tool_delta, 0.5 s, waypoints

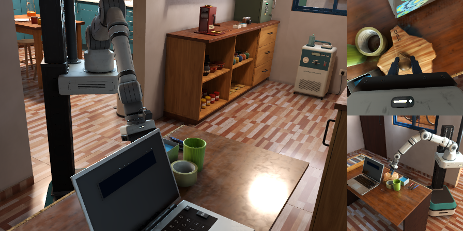R -67 581 1027, 25 92 -31, -78 0 -63, 30. Camera 665, 2 38 92, 100 -5 0

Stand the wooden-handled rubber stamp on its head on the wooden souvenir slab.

R499499502500500500525
